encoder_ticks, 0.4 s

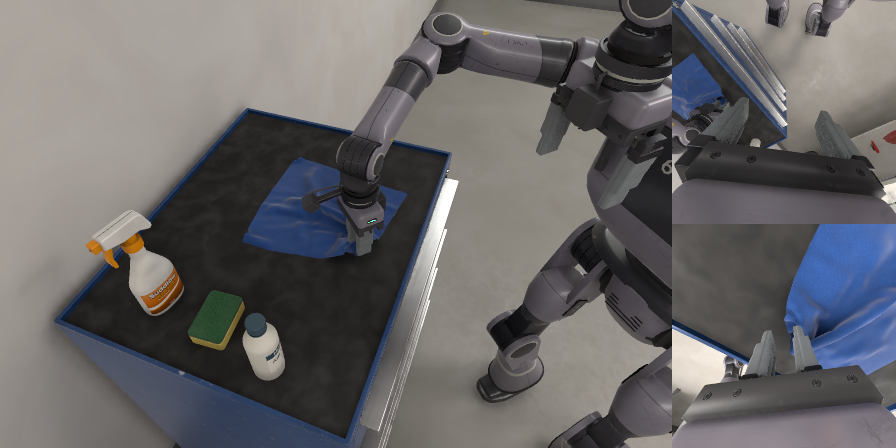R joints 99 42 -112 81 -80 75 35, 518 -282 920, 0 1 -100, 3 -100 -1, 28. L joints 137 -2 -96 73 -43 97 -105, 338 -49 1228, 0 0 -100, 0 100 0, 94. Torso joints 390. Camera 756 213 1595, -24 -62 -75, -92 39 -3
3172,2524,774,2971,1134,2901,2449,28,3609,2029,956,2881,1562,3152,859,94,390

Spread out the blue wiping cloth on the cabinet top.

3127,2519,764,2957,1112,2857,2456,19,3609,2028,956,2880,1562,3152,859,94,390
